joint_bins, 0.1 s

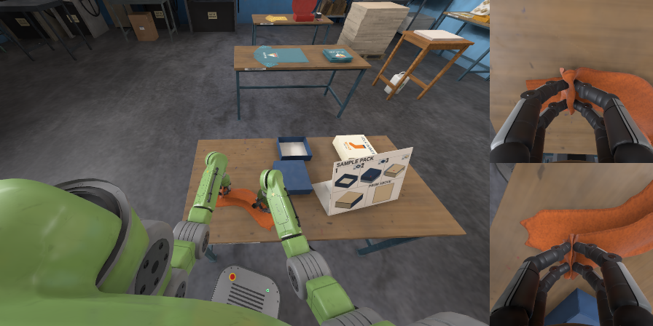R joints -31 0 34 64 139 121 111, 452 23 51, 0 0 -100, 53 85 0, 0, tips 19 -6 147, 18 10 146, -18 8 147, -18 -9 147. L joints 9 -14 51 58 39 -117 141, 473 262 50, 0 0 -100, 36 -93 0, 0, tips 18 6 146, 18 -10 146, -18 -10 147, -18 7 147. Torso joints 819. Base. Camera 105 23 839, 58 18 -79, 30 -96 0

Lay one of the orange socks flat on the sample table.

127 126 127 130 129 126 130 0 128 128 128 128 128 128 128 128 128 128 128 128 128 126 127 130 127 131 126 0 128 128 128 128 128 128 128 128 128 128 128 128 128 128 128 128
